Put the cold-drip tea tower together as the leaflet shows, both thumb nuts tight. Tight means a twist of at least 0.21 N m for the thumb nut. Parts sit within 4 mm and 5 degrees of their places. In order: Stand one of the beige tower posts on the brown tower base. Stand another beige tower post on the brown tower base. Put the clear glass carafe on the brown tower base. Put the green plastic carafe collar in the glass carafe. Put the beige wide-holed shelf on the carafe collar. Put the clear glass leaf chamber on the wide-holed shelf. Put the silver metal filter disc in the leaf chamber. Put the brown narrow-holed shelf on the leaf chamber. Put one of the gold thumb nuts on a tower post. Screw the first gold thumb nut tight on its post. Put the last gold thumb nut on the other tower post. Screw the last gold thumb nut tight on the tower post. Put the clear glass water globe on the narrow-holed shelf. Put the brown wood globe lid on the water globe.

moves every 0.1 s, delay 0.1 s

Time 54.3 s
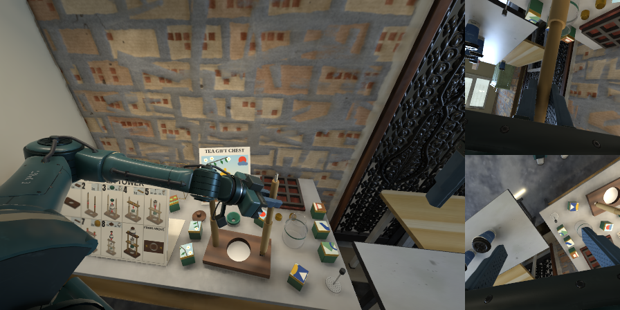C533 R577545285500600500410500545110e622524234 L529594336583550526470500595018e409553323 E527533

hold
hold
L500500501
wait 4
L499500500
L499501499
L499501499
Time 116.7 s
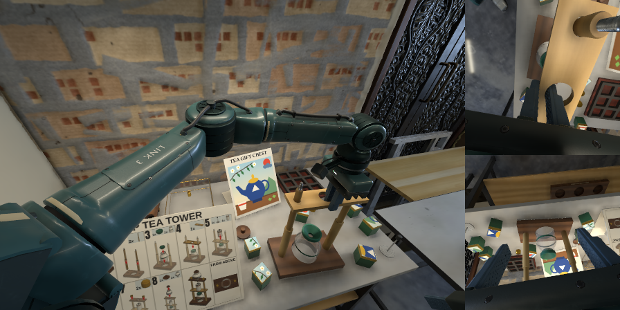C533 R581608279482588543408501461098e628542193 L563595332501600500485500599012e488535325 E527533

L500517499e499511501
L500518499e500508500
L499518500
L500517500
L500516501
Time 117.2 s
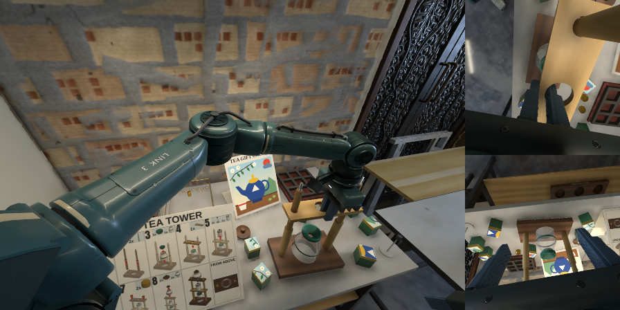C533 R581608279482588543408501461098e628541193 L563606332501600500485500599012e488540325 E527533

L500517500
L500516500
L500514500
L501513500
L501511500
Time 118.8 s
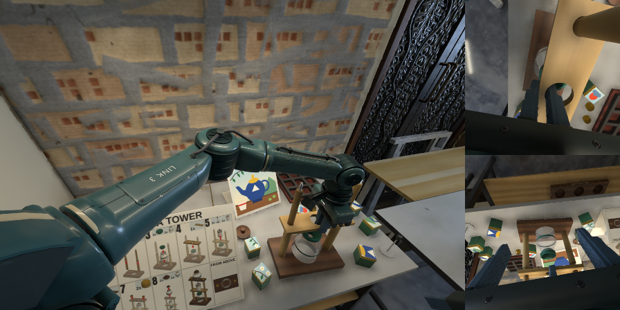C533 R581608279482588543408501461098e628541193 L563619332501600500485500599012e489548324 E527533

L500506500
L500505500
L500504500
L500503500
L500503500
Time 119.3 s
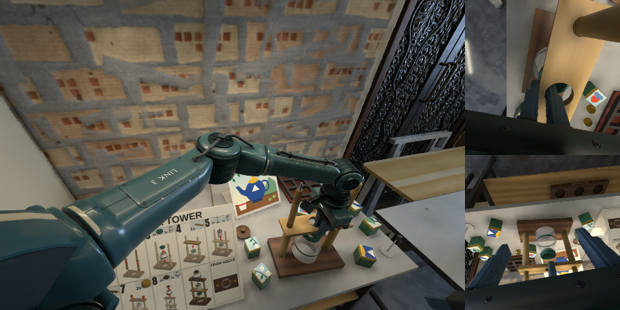C533 R581608279482588543408501461098e628541193 L563623332501600500485500599012e490550324 E527533

hold
L500503500
hold
hold
L500503500500500500515
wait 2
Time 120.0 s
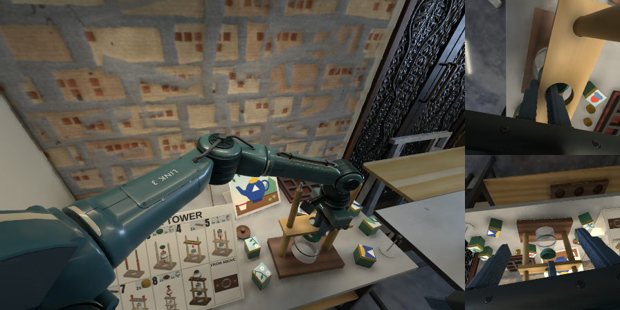C533 R582608279482588543408501461098e628541193 L563623333500600501485499599019e490550324 E527533

hold
hold
hold
L500497500
L499494500
L499489500e497491502
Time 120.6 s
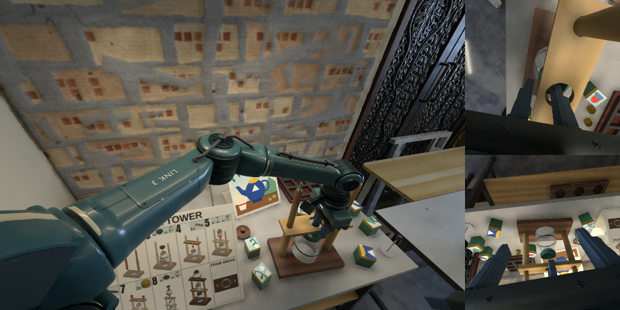C533 R581608279482588543408501461098e628541193 L563623332501600500485500599027e490551324 E527533

L500483501e497488502
Re500499500 L500477501e497487502
L500472501e496484502
L500469500e496483502
L500469499e497484501
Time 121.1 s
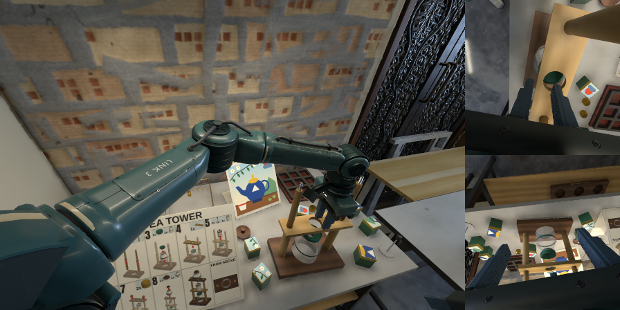C533 R582608279482588543408501461098e628541193 L563611333501600501485500599027e489544325 E527533

L500469500e498482500
L500468500
L500468500
L499469499
L499470499
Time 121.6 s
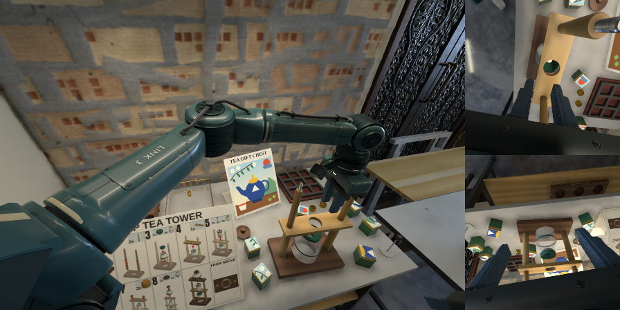C533 R581608279482588543408501461098e628541193 L563594333501600501485500599027e488535325 E527533

L500469500
L500468500
L500468500e501481495
L499469500
L497470501500500500504
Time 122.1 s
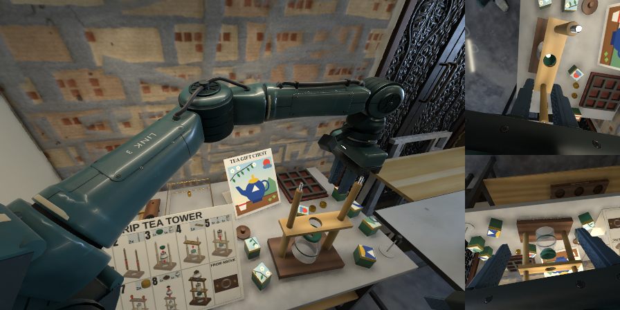C533 R581608279482588543408501461098e628541193 L562576332501600500485500599027e487526324 E527533

L491475504500496498500
L485481508501492496509
L478487510502489495500
L473492510502487494506
L471494511502486494500
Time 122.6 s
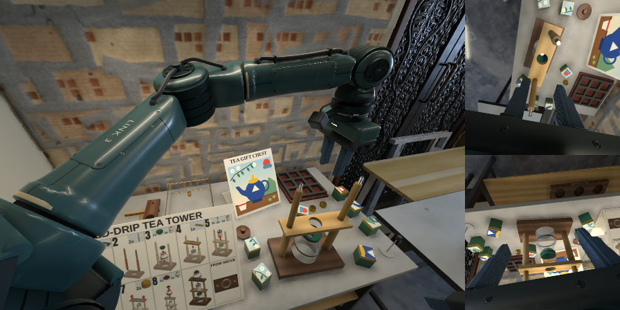C533 R581608279482588543408500461098e628541193 L554565336507600503472499596040e479520326 E527533

L471494511502486494505e461494509
L474495510501487494500
L478497508501489495500
L482497507501492497500
L486497505501494498503
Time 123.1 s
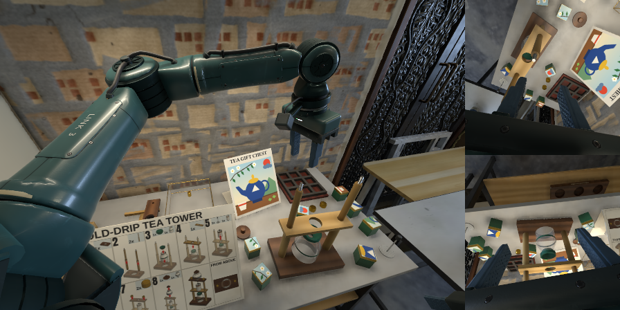C533 R582608279482588543408501461098e628541193 L540562341516598509450500586047e458519331 E527533

L491498503501496498500
L495498502500497499500
L497499501
hold
hold
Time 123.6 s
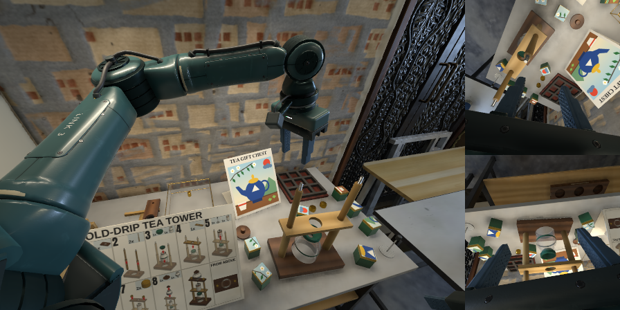C533 R582608279482588543408501461098e628541193 L536561342518598511444501583050e452518331 E527533

B500500501
B499497507
B496493518
B494489532
B492484544
B490480555
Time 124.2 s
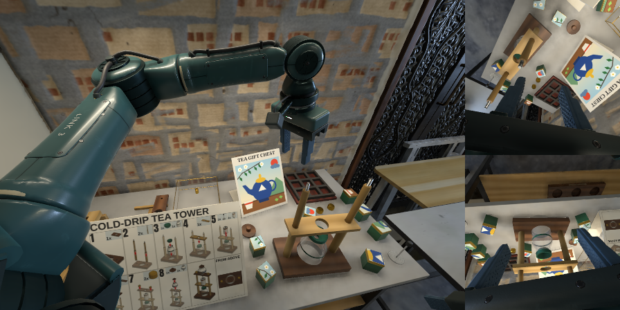C533 R581608279482588543408501461098e627541191 L536561342518598511445501583050e454519333 E527533

L501500500 B488477563
B487475569
B487474572
B488474573
B488474572
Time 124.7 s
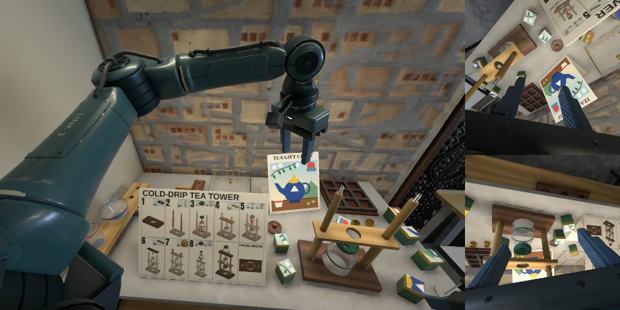C533 R582608279482588543408501461098e627541191 L536561342518598511445501583050e455519334 E527533

B488475568
B489478561
B490481552
B492485542
B495490530
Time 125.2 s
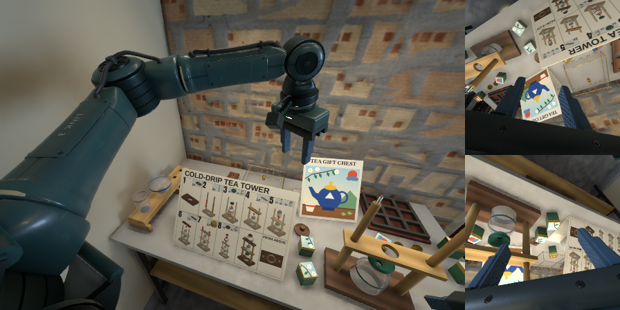C533 R582608279482588543408501461098e628541193 L536561342518598511445501583050e452519332 E527533

B497494518
hold
hold
hold
hold
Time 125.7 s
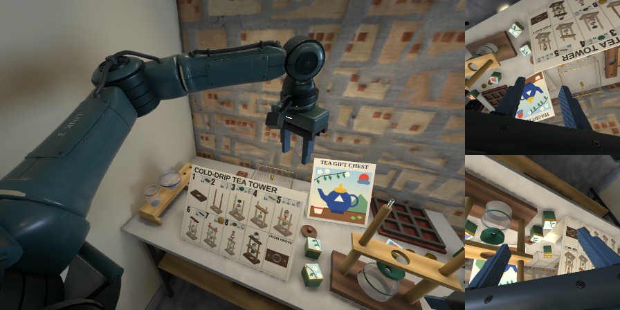C533 R581608279482588543408501461098e628541193 L536561342518598511445501583050e452519331 E527533

hold
L498500501500499500500
L494501502501498499503
L489503504502497499500
L484504506502495498500
L478505509502493497500
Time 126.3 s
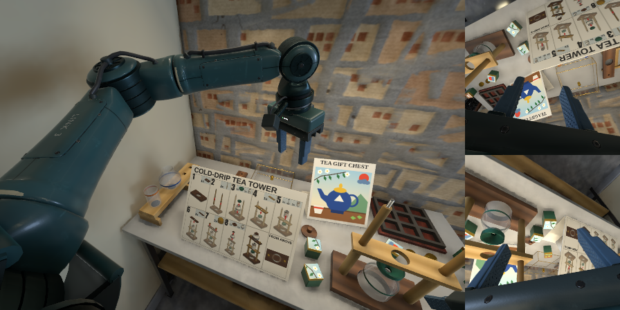C533 R581608279482588543408501461098e628541193 L534562343518597513442500582053e449519332 E527533

L472507512503492497505
L466509513504490497500
L462509514505489496504e459506494
L460509515505488496500e458506491
L460509515505488496503
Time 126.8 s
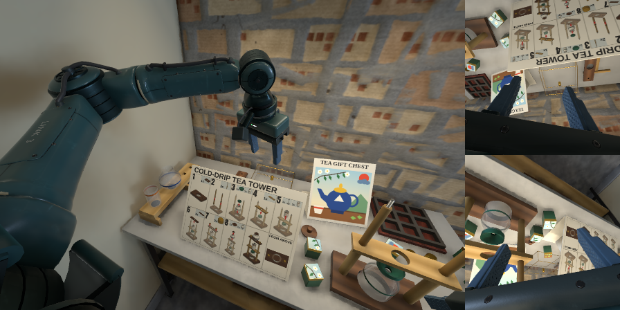C533 R581608279482588543408500461098e628541193 L517566350521595523429499571062e431522330 E527533

L460510515505488496500
L460510515504488496504
L461510513504488496500
L462510512505488496500
L461511512505488497500
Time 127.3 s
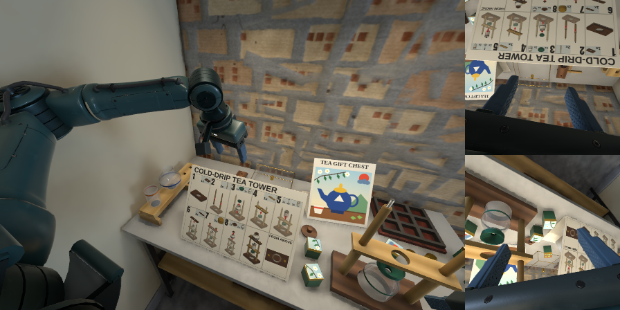C533 R582608279482588543408500461098e628541193 L495571357522590537415500552069e409529323 E527533

L459512511503488499503
L459514510502489500500
L459516511502490500500
L459517510502489500500
L459516509502489500503
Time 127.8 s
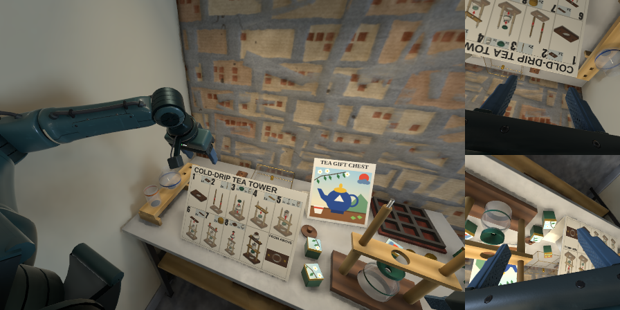C533 R582608279482588543408500461098e628541193 L475577363517587546406500535072e394537311 E527533

L460516509502490500500
L461516510503490500500
L461516510503489499500
L460516509502489499503
L459517508502489500500
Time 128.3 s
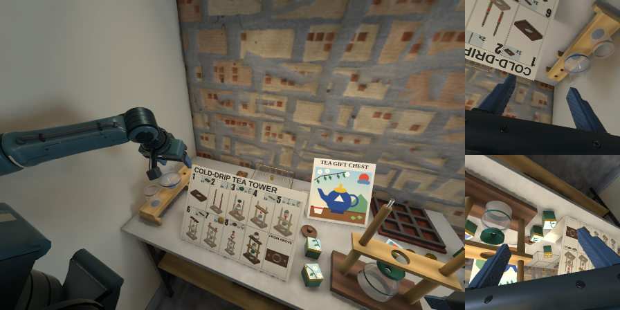C533 R581608279482588543408501461098e628541193 L450587369506585553401500513075e384542299 E527533

L459517507502489500500
Re501500500 L460517507502489500500e491507481
L461518508502490500500
L465523509502491500500
L470530509501492500503
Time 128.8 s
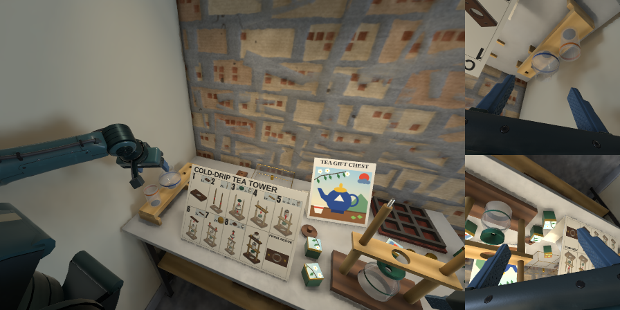C533 R581607279482588543408501461098e628541193 L428597373496583556400500492078e378545288 E527533

L477535508501495500500
L484538506
L488538505
L492535505
L495530506
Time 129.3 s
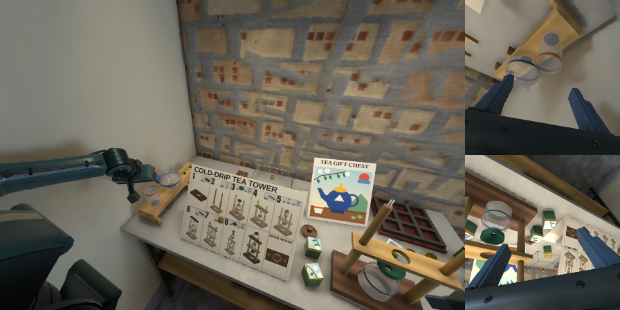C533 R581607279482588543408501461098e628540193 L416616377491582557401500485081e378545289 E527533

L496524506
L496519506
L497516506500500500497
L499515506500500500497
L499514507
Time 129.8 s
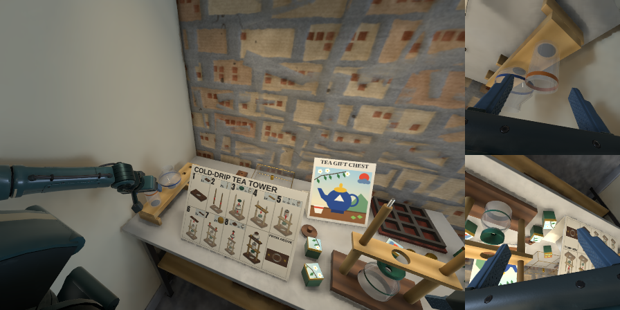C533 R582607279482588543408501461098e628541193 L413629380491582557401500485081e382545296 E527533

L499514508
L499513508
L499513508e508500512
L499512508e509500513
L499509507
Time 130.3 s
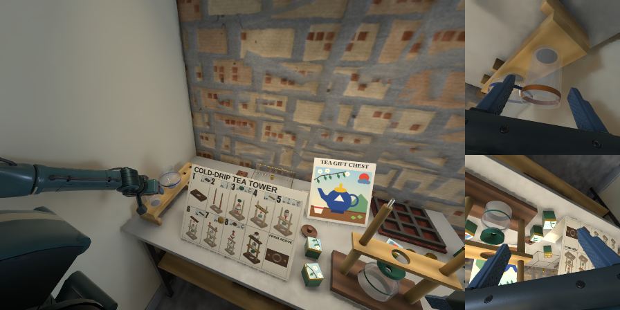C533 R581608279482588543408501461098e628541193 L413637384491582557401500484078e386547302 E527533

L499506504
hold
hold
hold
L500500501500500500462
hold
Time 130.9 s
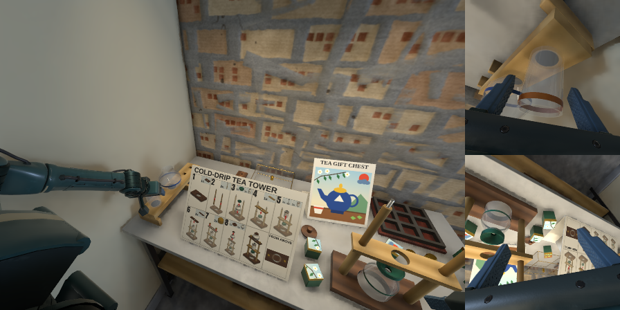C533 R581608279482588543408501461098e628541193 L412640386491582557401500484078e388548305 E527533

L500500500
hold
hold
hold
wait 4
L500497500
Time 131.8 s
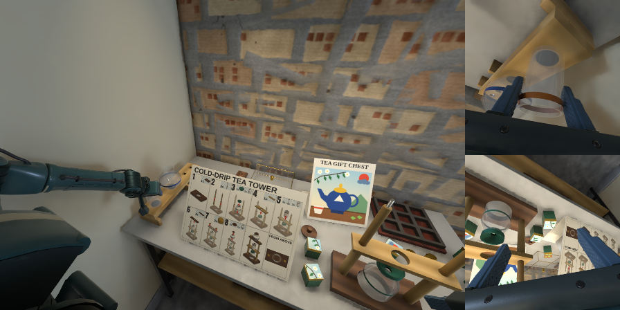C533 R581608279482588543408501461098e628541193 L412640387491582557401500484056e388548305 E527533

L500494500
L500490500
L500488500
L501487500
L500486500
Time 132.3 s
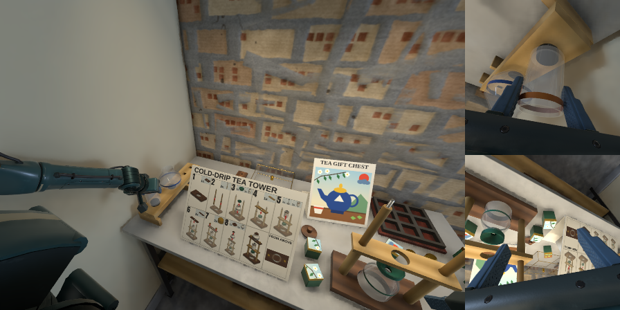C533 R582608279482588543408501461098e628541193 L412637387491582557401500484056e387547303 E527533

L500486500
L500487501
L500488500
L501487499
L500483500
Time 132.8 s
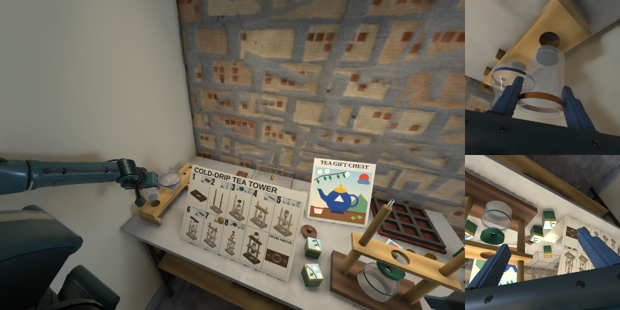C533 R581608279482588543408501461098e628541193 L412629386491582557401500485056e384546300 E527533

L500479500
L501473500
L500467500
L501461500
L501459499
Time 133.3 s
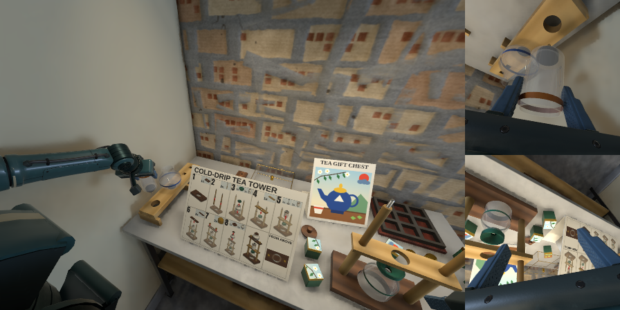C533 R581608279482588543408501461098e628541193 L412614386491582557401500484056e381545295 E527533

L506458499501501500500
L513460498501502500500
L521463497500502500500
L527466496500503500500
L530469494500504500500
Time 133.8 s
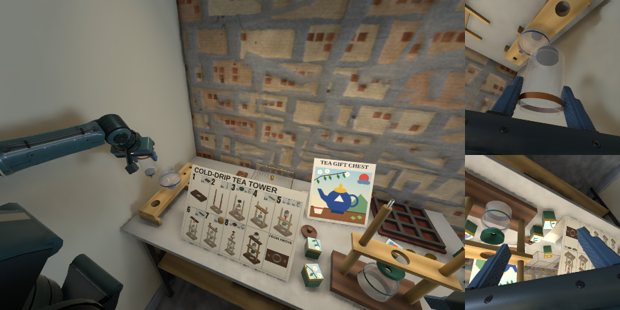C533 R582608279482588543408501461098e628541193 L420592385493582557401500487056e380544292 E527533

L532471492500504500500
L533472492500504500500
L534473492500504500500
L533473492500504500500
L533472493500504500500
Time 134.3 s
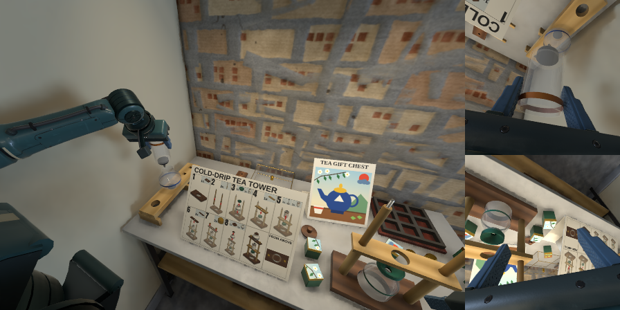C533 R581608279482588543408501461098e628541193 L437576381497582558400500495056e383542298 E527533

L533472492500503500500e514489517
L533474491500503500500e514486517
L533476489500504500500
L535479487500504500500
L537481485500503500500
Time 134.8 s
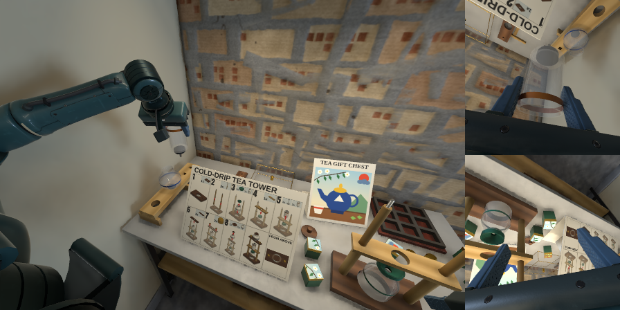C533 R581608279482588543408501461098e628541193 L456562376501582558400500502056e390536308 E527533

L538484483500503500500
L538486482500503500500
L538488482500503500500e524483516
L539489482500503500500e525482515
L539489481500503500500e527484515
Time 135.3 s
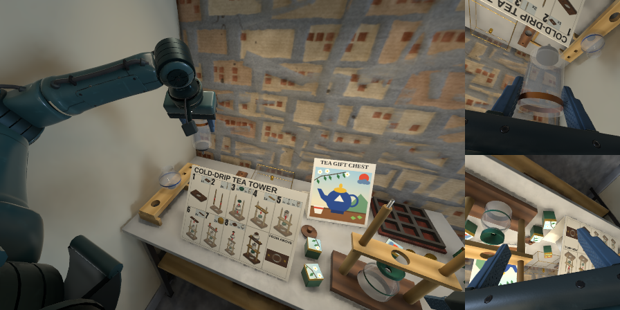C533 R582608279482588543408501461098e628541193 L477554366504582558400500508056e402528318 E527533

L538489480500503500500e528485514
L536490480500503500500e529485512
L533490483e527487510
L529491486500502499500e525488507
L523493489500502499500
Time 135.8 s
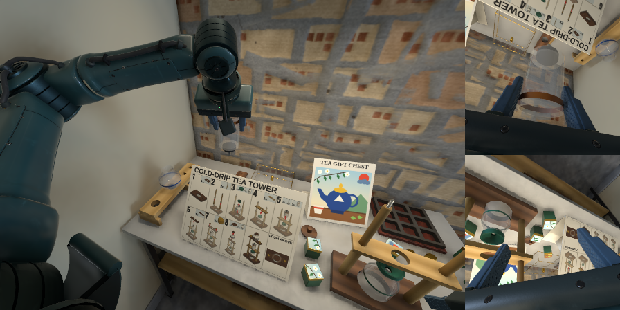C533 R581608279482588543408501462098e628541193 L497548356507582557401500512056e418520325 E527533

L516495491500502500500
L510497494
L506498497
L503499498
hold
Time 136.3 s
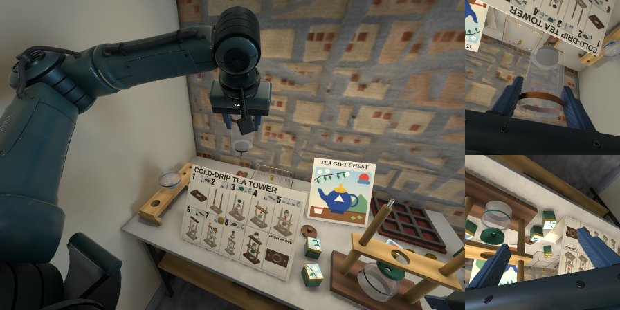C533 R581608279482588543408501461098e628541193 L504546353508582557401500514056e426517327 E527533

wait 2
B501499499
B502495495
B503490490
B505484486
B507479482
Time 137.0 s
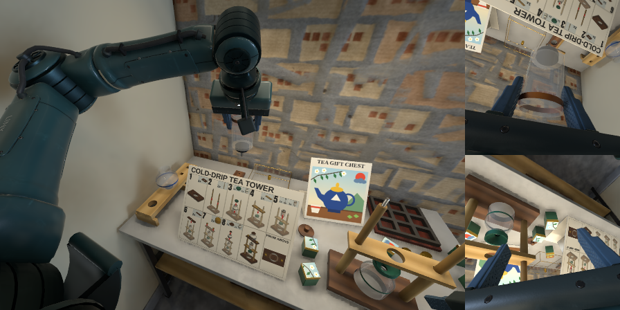C534 R582608279483588543408501462098e629541192 L504546353509582557401500514056e428517327 E527533

B509475478
B510471474
B511468471
B511466469
B511465468
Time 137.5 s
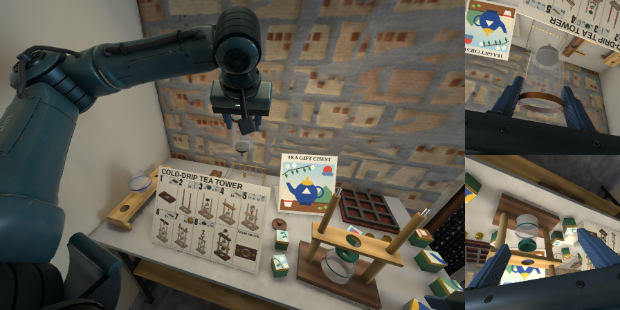C534 R582608279482588543408501461098e629541193 L504546353508582557401500514056e426516327 E527533

L500499500 B512464468
B512465468
B511466469
B510468471
B510470473
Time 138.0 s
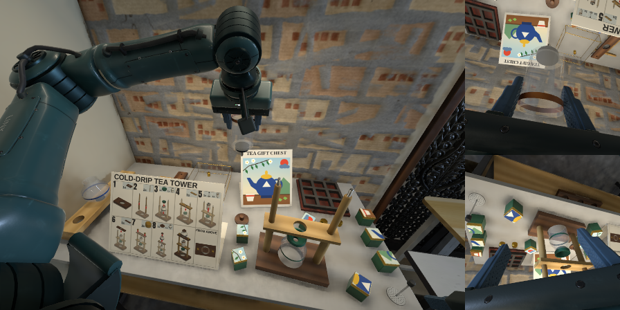C534 R581608279482588543408500461098e628541193 L504546353508582557401500514056e426516327 E527533

B509474476
B507478480
B506483485
B504488489
B503493493
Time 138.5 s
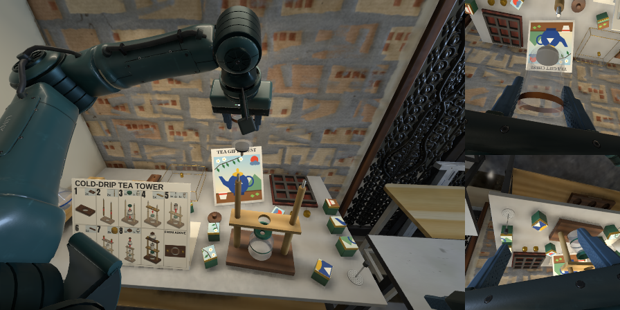C533 R581608279482588543408500461098e628541193 L504546353508582557401500514056e426516327 E527533

hold
hold
hold
hold
hold
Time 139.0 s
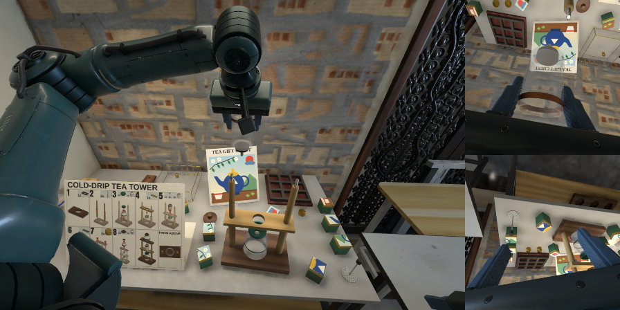C533 R582608279482588543408501461098e629541193 L504546353508582557401500514056e426516327 E527533

hold
hold
R501501502500501500500 L501500499
R502503504500502500494 L504501497
R502506508500504500500 L507504494
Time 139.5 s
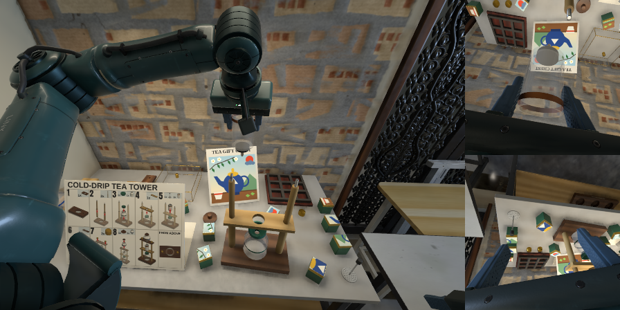C533 R582608280483588544407500463097e629541193 L504546352508582557401500514056e426516327 E527533

R503509511500505500492 L510506491
R505512516501507500500 L514507489
R506515520501510500490 L518510487
R508518523501512500500 L520515486
R509519525501513500489 L520521485
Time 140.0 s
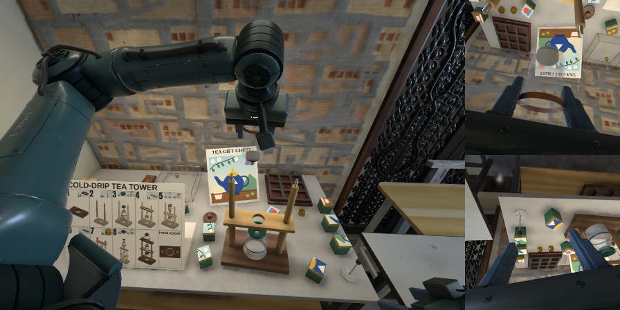C533 R584615289489588546403501476074e629541203 L512551347508581557401500514056e433516329 E527533

R509520528501513500500 L515528487499501499500
R510521529501514500488 L510532491e511509504
R510522529501515500500 L505535496
R511521527501514500490 L501536499
R510519525501513500500 L499536500
